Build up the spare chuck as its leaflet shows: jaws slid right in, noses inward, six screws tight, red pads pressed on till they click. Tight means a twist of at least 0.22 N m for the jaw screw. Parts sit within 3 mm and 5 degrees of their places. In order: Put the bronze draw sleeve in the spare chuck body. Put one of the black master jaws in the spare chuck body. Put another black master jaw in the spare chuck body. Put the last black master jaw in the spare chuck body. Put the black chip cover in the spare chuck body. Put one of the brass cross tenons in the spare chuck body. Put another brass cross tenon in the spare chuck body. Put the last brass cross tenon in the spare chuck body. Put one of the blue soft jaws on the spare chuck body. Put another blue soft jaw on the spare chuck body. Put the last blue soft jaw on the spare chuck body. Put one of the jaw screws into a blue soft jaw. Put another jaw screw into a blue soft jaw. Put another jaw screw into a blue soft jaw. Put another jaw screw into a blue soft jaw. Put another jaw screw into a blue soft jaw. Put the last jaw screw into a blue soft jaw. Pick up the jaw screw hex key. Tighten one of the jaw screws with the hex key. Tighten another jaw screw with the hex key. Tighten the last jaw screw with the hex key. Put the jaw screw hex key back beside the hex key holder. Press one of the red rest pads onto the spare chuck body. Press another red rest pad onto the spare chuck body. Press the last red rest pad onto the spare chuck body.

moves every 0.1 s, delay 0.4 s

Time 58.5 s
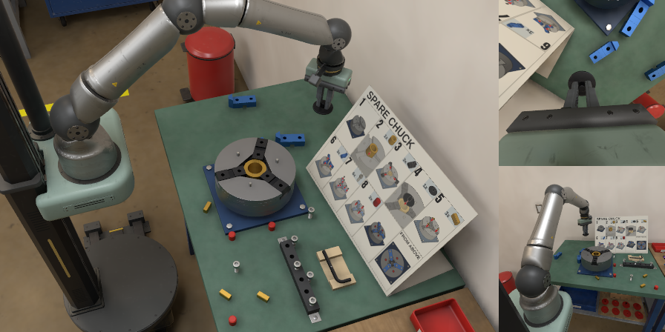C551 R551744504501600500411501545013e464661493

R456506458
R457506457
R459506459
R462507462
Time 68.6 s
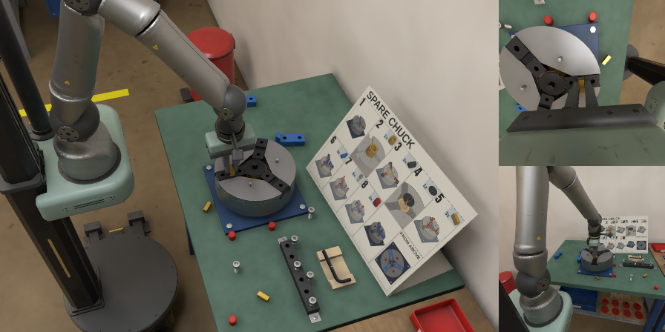C551 R493756457500600500405500469011e428636470

hold
hold
R500501500499500500511
hold
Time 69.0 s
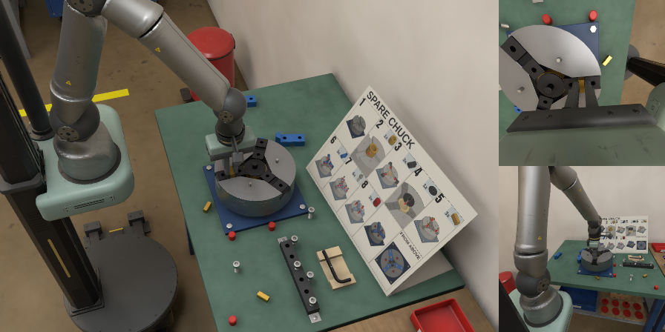C551 R493758457500600500405500469011e429637470

hold
hold
hold
hold
R500491499
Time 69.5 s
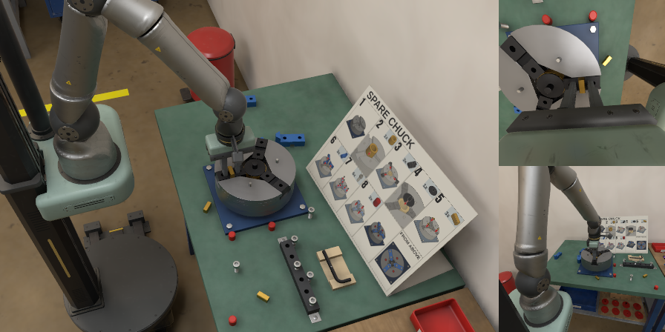C551 R493758457500600499405500469022e429637470

R501483497500499500500
R504482487500496500500
R508486474500493500500
R511498461500490500500
R513509452500487501503
R516516446500486501500e528513474
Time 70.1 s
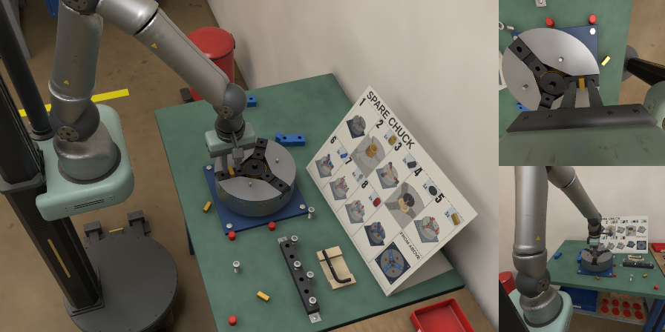C551 R493753456500600499405500468022e426636470

R516517443500485500500
R515517442500485499500
R516517443500485499500
R517517442500485500500
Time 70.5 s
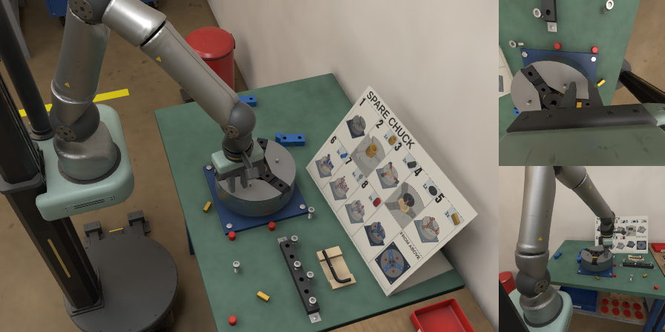C551 R499755435499600500413499450025e434639462

R516517442499485500500
R515517445499485500500
R514516449500486499500
R512520459500489499500
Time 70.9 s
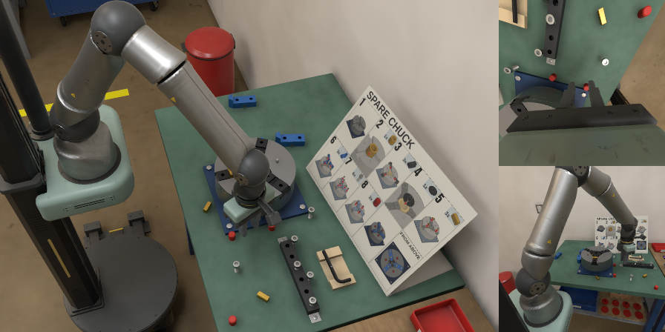C551 R506762409500600500427500432025e446648447

R509523471499492499500
R505520485499496500500
R502515494
R500508499
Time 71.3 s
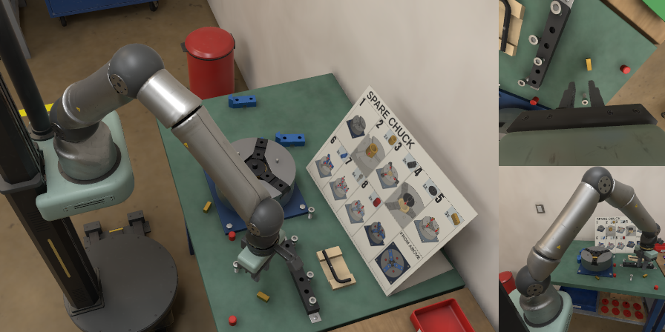C551 R512770387500600500443500418025e453660432

hold
R500500501
hold
hold
